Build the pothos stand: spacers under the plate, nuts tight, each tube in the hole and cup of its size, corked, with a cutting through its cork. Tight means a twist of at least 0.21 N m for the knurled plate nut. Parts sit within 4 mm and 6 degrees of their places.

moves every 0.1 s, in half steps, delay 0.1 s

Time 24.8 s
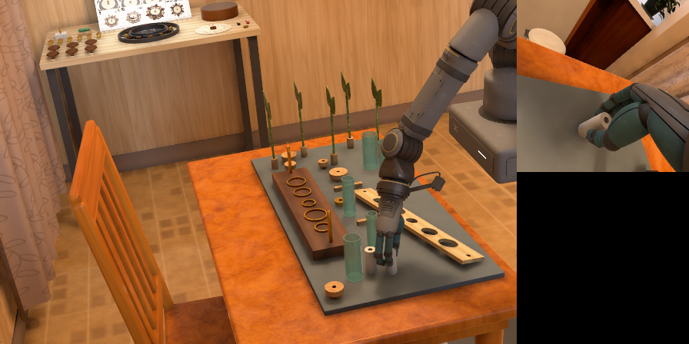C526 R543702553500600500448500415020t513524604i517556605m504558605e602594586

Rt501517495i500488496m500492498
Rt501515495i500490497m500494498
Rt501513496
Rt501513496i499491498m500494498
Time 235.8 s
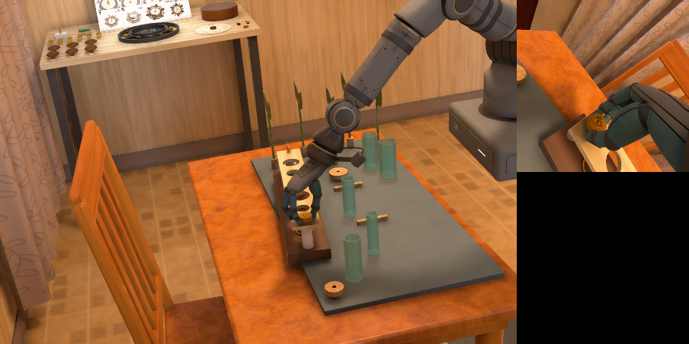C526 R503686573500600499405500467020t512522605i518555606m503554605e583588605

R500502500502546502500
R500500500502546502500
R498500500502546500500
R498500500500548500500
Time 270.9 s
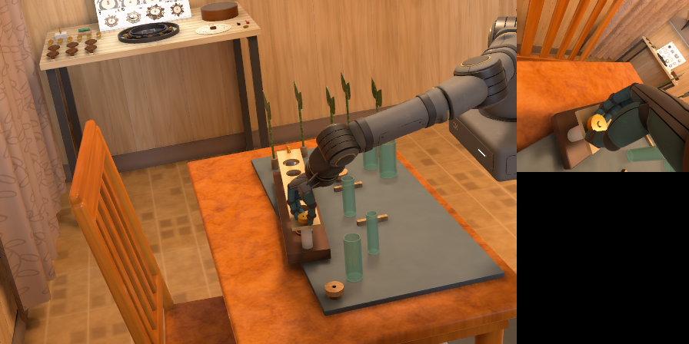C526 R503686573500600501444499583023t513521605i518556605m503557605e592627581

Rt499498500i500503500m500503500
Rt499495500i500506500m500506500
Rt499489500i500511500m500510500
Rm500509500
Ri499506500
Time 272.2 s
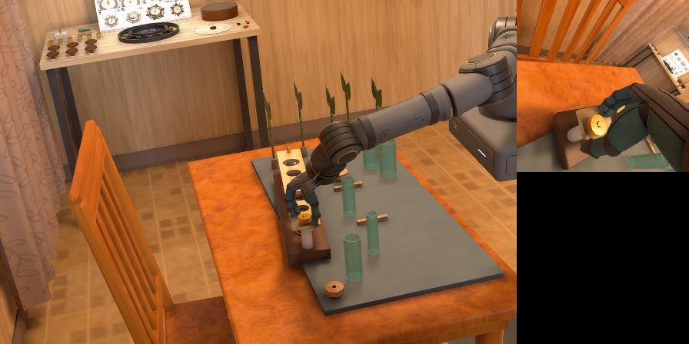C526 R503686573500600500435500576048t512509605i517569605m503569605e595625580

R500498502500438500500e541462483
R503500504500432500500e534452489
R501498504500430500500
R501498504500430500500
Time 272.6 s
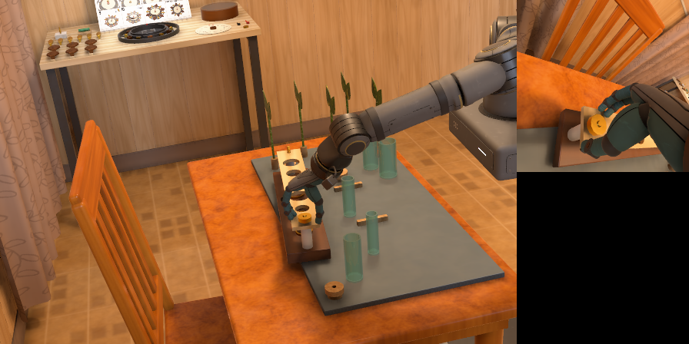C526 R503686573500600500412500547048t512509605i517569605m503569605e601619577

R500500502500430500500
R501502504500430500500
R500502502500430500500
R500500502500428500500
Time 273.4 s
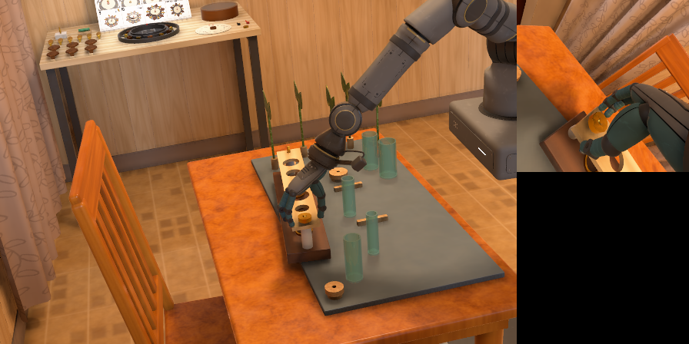C526 R504686573500600501406500465050t513508604i517571605m503569605e587590599

R496496501498428498500
R496498501498428498500e455520581
R498500502498430498500m500499500e461528561
R499500504498430498500
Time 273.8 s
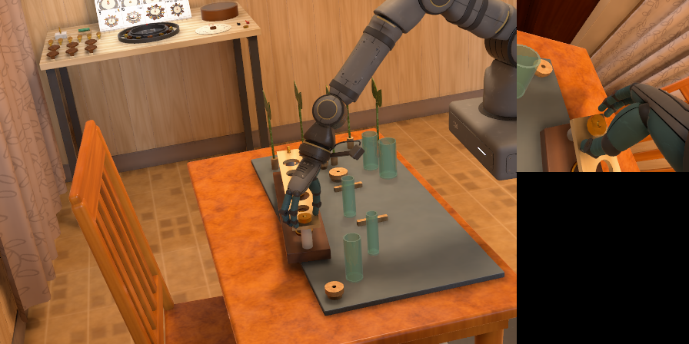C526 R503686573499600500429500430048t513509605i517569605m503570606e576589618

R501502504500432498500t500502500i500498500m500498500
R501502504500434498500t500504500i500497500m500498499
R501502504500438498500t500502500i500498500m500497500
R501502504500442500500t500503500i500498500m500498500
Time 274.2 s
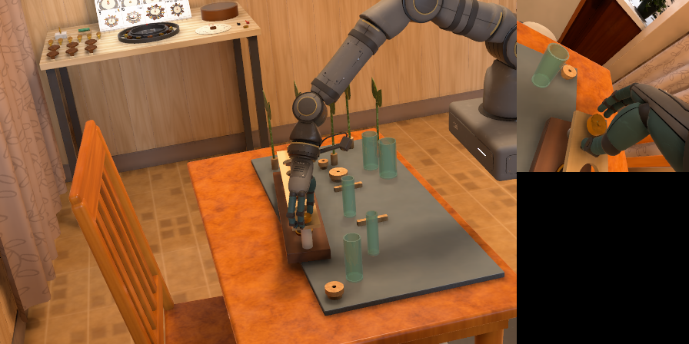C526 R503686573500600500463500407044t513511605i517567605m503568605e571595624

R500500502500444500500t500507500i500496500m500497500
R500500502500450500500t500501500i500499500m500499500
R500500502500456498500t500504499i500496499m500497499
R500500502500468498500t500499500i500499500m500499500
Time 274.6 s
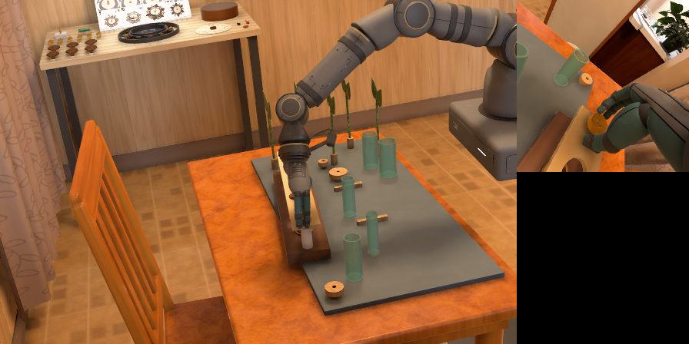C526 R503686573500600500495500400037t513515605i517565605m503565605e567602625

R500498500500478500500
R500498500500488500500
hold
hold
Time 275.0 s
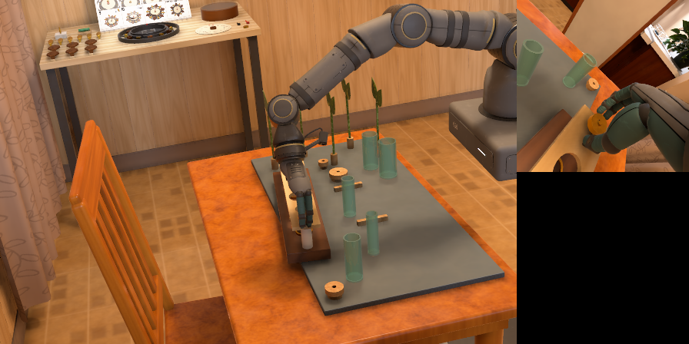C526 R503686573500600500508500400037t513515605i517564605m503565605e565608624

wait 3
Rt500505500i500495500m500495500
hold
Rt500505500i500495500m500495500
Rt500504500i500495500m500495500
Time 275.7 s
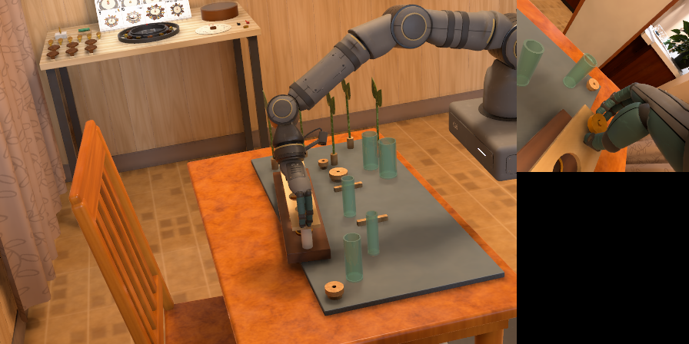C526 R503686573500600500508500400029t513518605i517560605m503560605e565608624

Rt500504500i500495500m500495500
Rt500504500i500499500m500495500
Rt499500500m500495500
Rt500503499i500496499m500499499
Rt500508498i500493499m500498499
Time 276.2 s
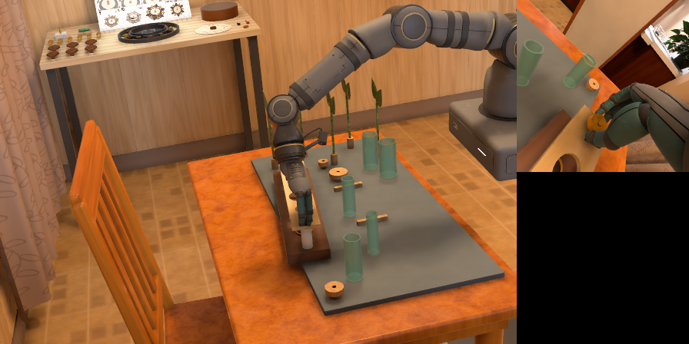C526 R503686573500600500508500400023t513521605i517557605m503555606e565608624

Rt500509498
hold
Ri500494498m500497499
Rt501508498
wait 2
R500498502500504500500i499493499
R502498500500510500500t500509498i499493498
R500498502500520500500
R500498502498528500500
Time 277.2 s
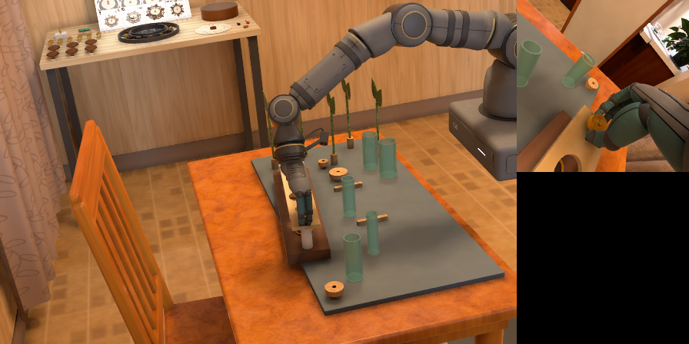C526 R503686573500600500505500400021t513522604i517556605m503555605e565607624

R498498502498538500500t501508498i500495499
R498498502500546500500
R498498502500550500500
R500498502500552500500
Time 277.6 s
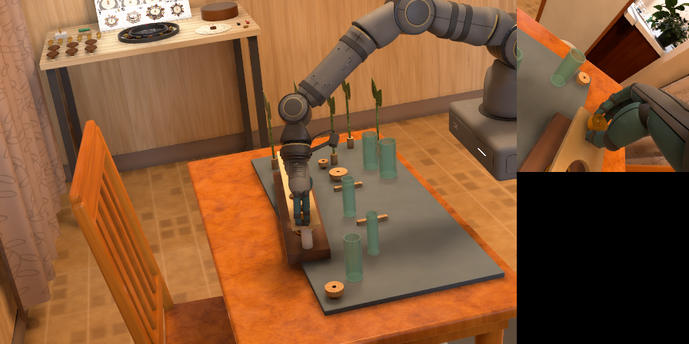C526 R503686573500600500482500402021t513522604i518556605m503555605e567601626

R500498502500552500500
R498498502500552500500
R498498502500552500500
R498498502500550500500
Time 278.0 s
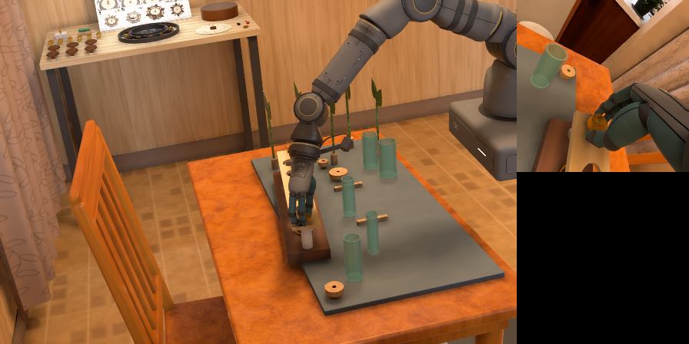C526 R503686573500600499452500412021t513522604i518556606m503555605e571595625

R498498502500550500500
R498498502500550502500
R498498502500552502500
R500500502502552500500
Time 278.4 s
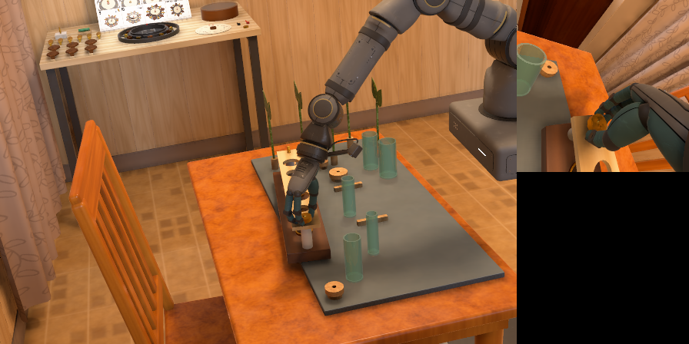C526 R503686573500600499428499430021t513522604i518556606m503555605e574590621

R498500502502552500500
R498500502502552500500
R498502502500552500500
R500502502500552500500
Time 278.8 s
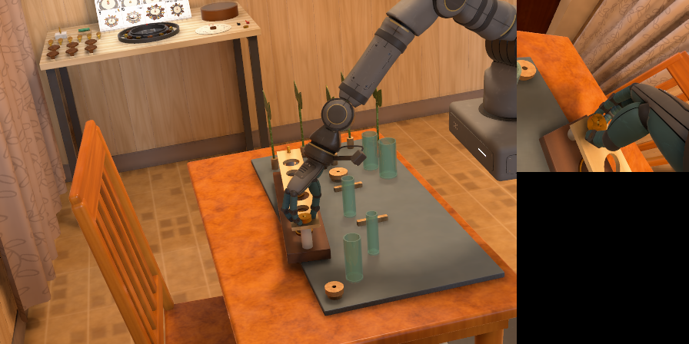C526 R503686573500600500410500456021t513522604i518556606m503555605e580588610

R500502502500550500500i499494498
R500502502502550500500t501510498i499493498
R500502502502550500500t501511497m501496498
R500500502502552500500
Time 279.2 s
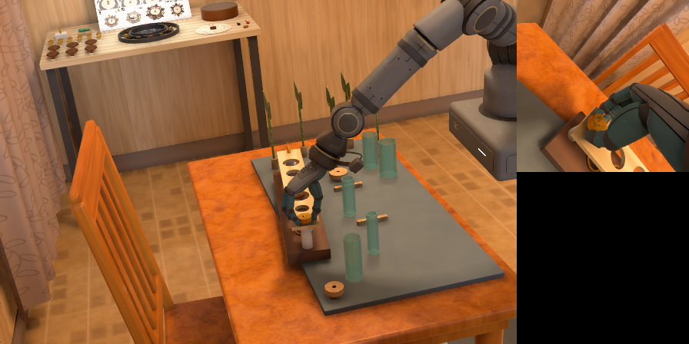C526 R503686573500600499401500485021t513522604i518556605m503555605e590593594

R500500502500552502500
R500500502500552502500m500497499
R500498502500552502500t500507499i499495499
R500498502502552500500m500498499e524578467
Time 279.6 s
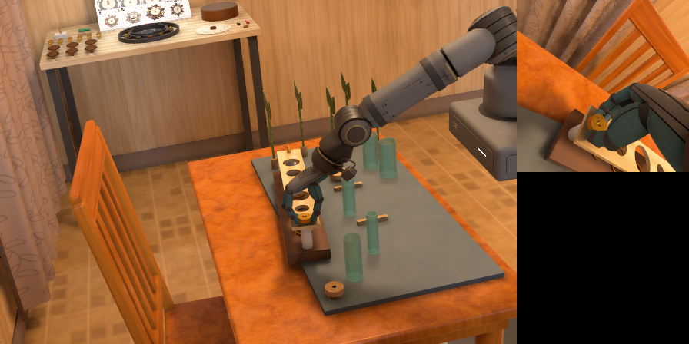C526 R503686573500600499401500516020t513522604i518556605m504555605e599605581

R498500502502552500500e514572479
R498500502500552500500e502564487
R498500502500552500500
R500500502500552500500
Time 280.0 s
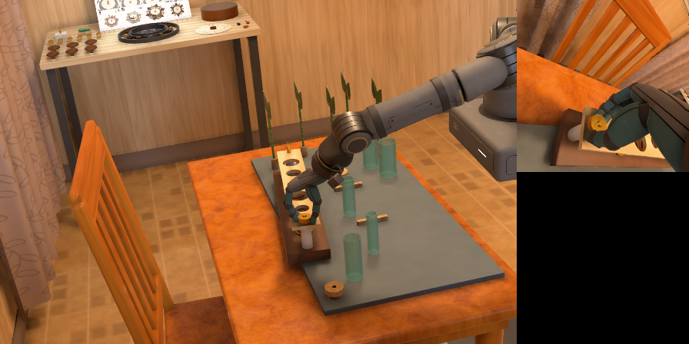C526 R503686573500600500411500545021t513522605i517556605m504555605e602617577

R500500502500552500500
R499500504500550500500
R499498504500546500500
R499498504500540500500
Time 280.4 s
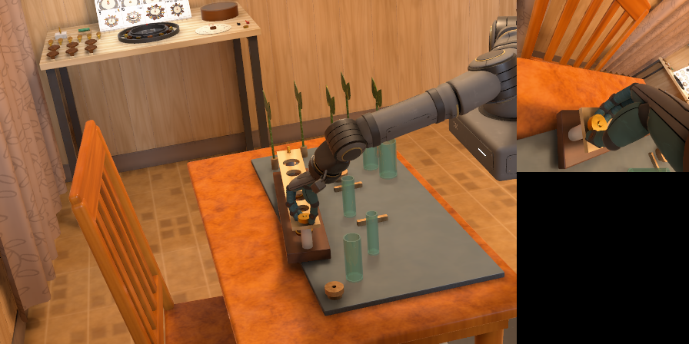C526 R503686573500600500429500570021t513522605i517556605m504556605e598624578

R501500504500530500500t502509498
R500500502500520500500t502510497i500493498m500497499
R500498502500510500500t502509498i500494499
Rt501507499i500495499
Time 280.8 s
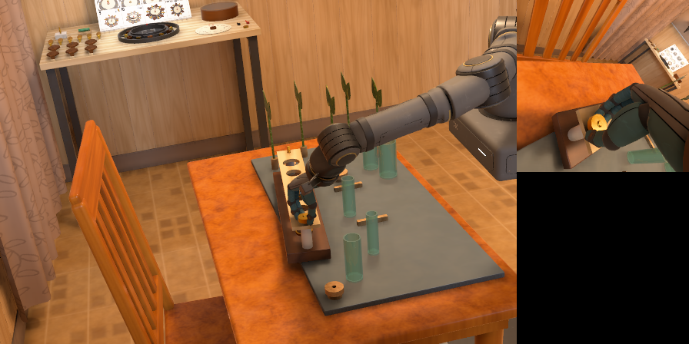C526 R503686573500600500442499582021t514522604i518555605m504555605e593626580

Rm500498500
Rt501508498
R500500502
Rt500506499i500496499
Rt500502500i500499500m500499500
Rt500499500i500501500m500501500
Rt500499500i500502500m500502500
Rt500498500i500502500m500502500
Rt500498500i500503500m500503500
Rt500495500i500507500m500506500
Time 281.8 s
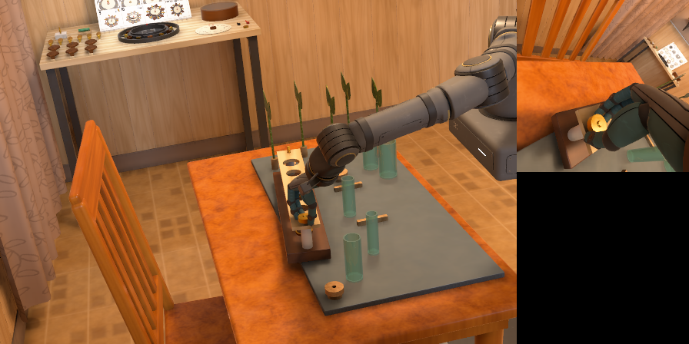C526 R503686573500600500443499582025t513519605i518557606m503557605e593627581

Rt500490500i499513500m500511500
Ri499515499m500510500
Ri499512499
Ri500504499
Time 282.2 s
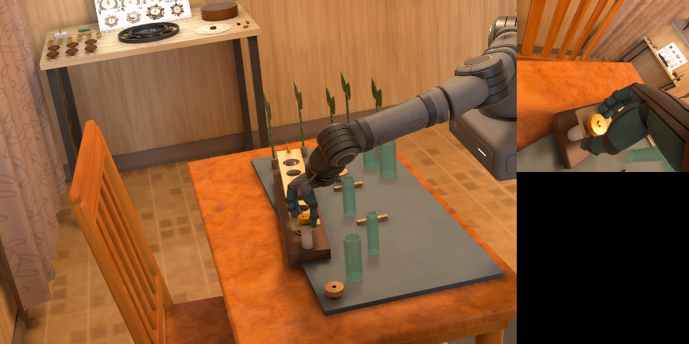C526 R503686573500600500443499582046t513511605i517571605m503568605e593627581

Ri501498500
Rt499499500i501496501
R498498502500494500500
R498498502500486500500i500498500
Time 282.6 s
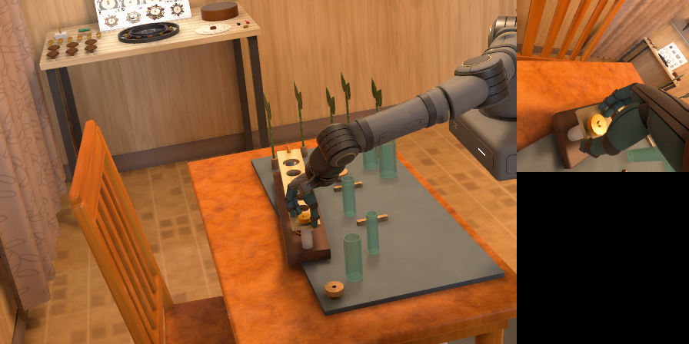C526 R503686573500600500443499582049t513509605i518571605m503569605e593627581

R498500500500472500500
R500500500500460500500
R502498500500446500500e545472479
R502498502500438500500e541464481
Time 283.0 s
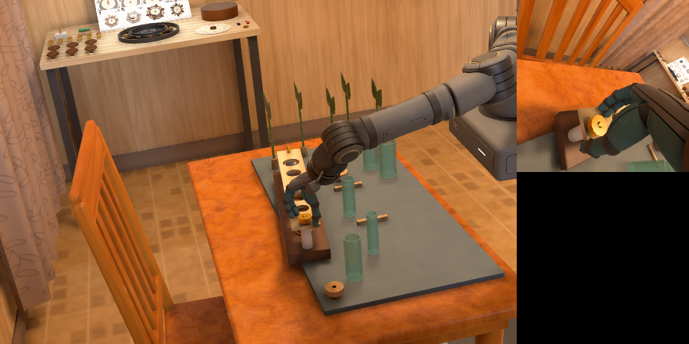C526 R503686573500600500429500571048t512509605i518570605m503569605e596625579

R500498502500432500500e534454489
R500498502500430500500
R501500504500430500500
R501500504498430500500
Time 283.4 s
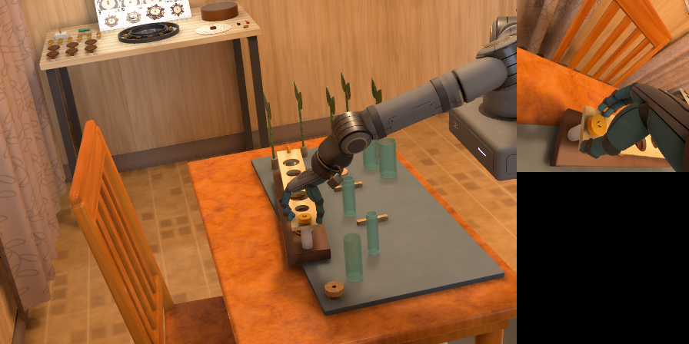C526 R503686573500600500407500537048t512509605i518570605m503569605e602617576

R501500504498430500500
R501500504500430500500
R500500502500430500500
R498500500500430500500t500502500i500498500m500499500
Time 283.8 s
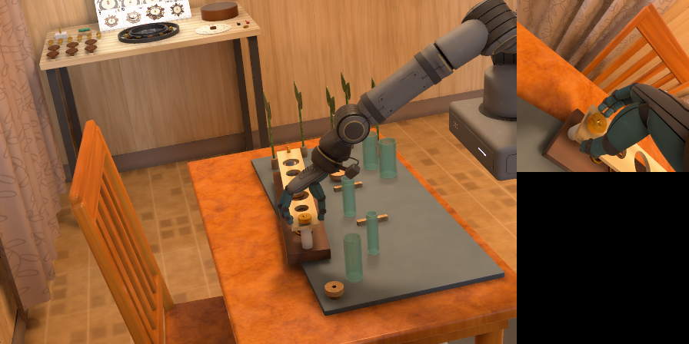C526 R503686574500600500400500496048t512508605i518570605m503569605e597601584

R498500500500428498500t501506499i500495500m500498500
R498500498500428498500
R498498500500428498500t500507499
R496498503498428500500t499506500i500495500m500497500e443504600
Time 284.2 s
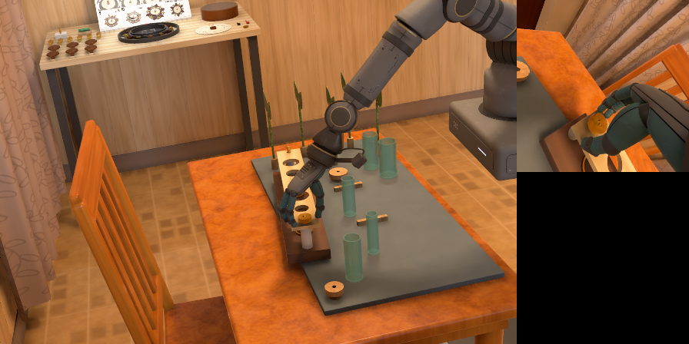C526 R503686573500600500410500456043t515511604i518566605m503567605e584589604

R495498505498428500500t498504500i500497500e453516581
R497500505498428500500t497503500i500499500m500499500
R497502505500430498500t497501500i500502500m500501500
R497504505500432498500t496500500i500503500m500502500
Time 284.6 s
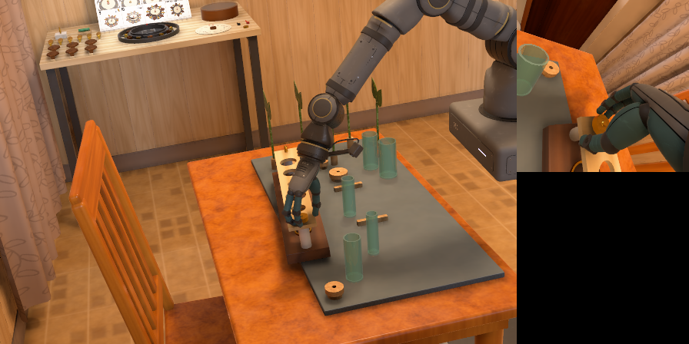C526 R503686573499600500437499423039t517512605i518563605m503565605e575590619

R499504504500434498500t497498500i500504500m500502500
R502502502500438498500t499500500i500501500m500500501
R502500502500440498500m500499500
R500500502500444498500t500502500i500498500m500498500
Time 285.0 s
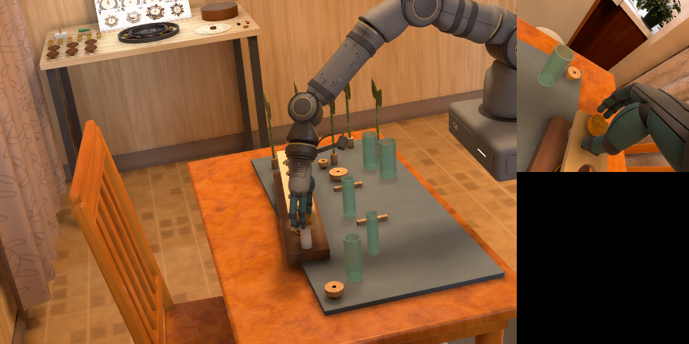C526 R503686573500600500471500404042t513512605i518566605m503567605e570596623

R501500504500448500500t500504500i500498500
R503500504500456500500t500502500m500498500
R503500504500466500500t500504500i500498500
R500502502500478498500t499500500i500499500
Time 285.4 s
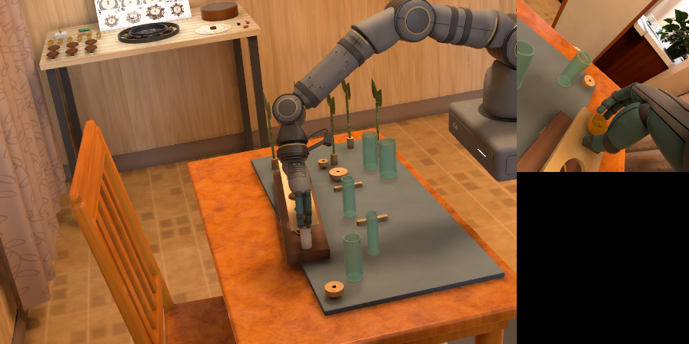C526 R503686573500600500501500400037t513515605i518564605m503564605e567604623

R500500502500488498500
hold
R500500502t500498500
hold
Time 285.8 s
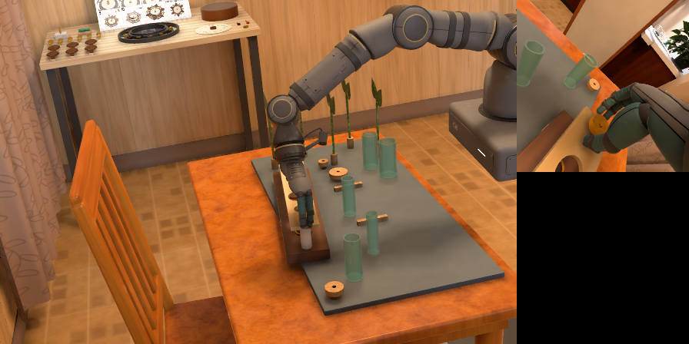C526 R503686573501600500508500400036t513515605i518564605m503564605e566608623

hold
Rt500502500i500497500m500497500
Rt500505500i500495500m500495500
Rm500495500
Rt500505500i500495500m500495500
Rt500505500i500495500m500495500
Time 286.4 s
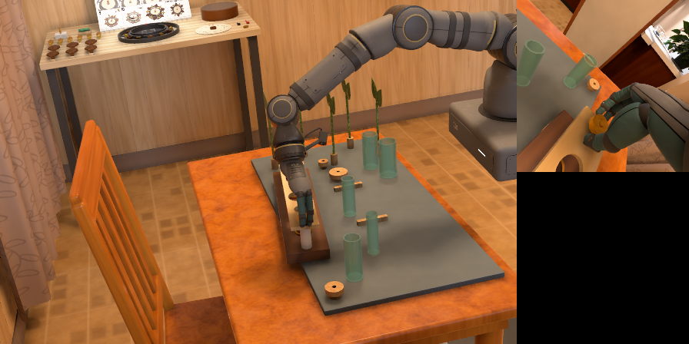C526 R503686574501600500508500400029t513518605i518559605m503560605e566608623

Rt500505500i500495500m500495500
Rt500505500i500501500m500501500
Rt500502500i500498500m500499500
Rt500506498i500495499m500498499
Rt501509497i500492498m500495498
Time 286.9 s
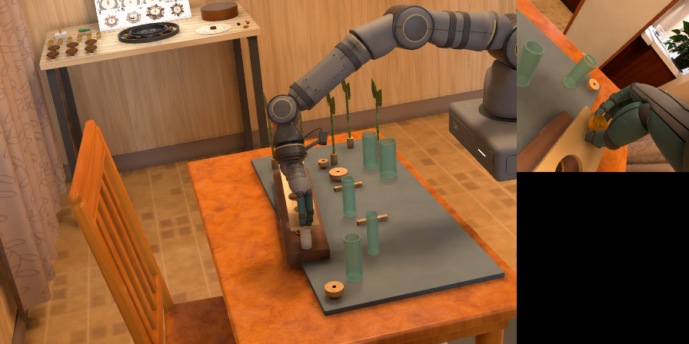C526 R503686573501600500508500400023t513521605i518557606m503557606e566608623

Rt501511497i500491497m501495498
hold
Ri499493498
Rm500496499
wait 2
Rt500505499i500496499m500498499
Rt501500500i501500500m501500500
Rt500499500i500501500m500501500
Rt500498500i500502500m500502500
Rt500498500m500502500
Rt500497500i500503500m500503500
Rt500495500i500504500m500504500
